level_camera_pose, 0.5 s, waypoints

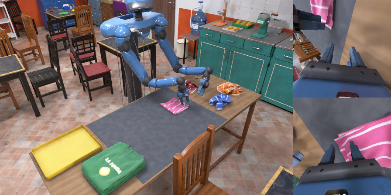R 298 1128 1592, 22 97 5, -88 22 -41, 48. L 447 1102 1682, -39 73 -56, 57 67 48, 50. Base. Camera 1981, -2 56 83, 100 3 0
R574782648522597505412522459048 L612775670461573444557567548050 B500500500

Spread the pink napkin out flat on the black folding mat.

R575788648522597505412523459048 L612776670460573445557567548050
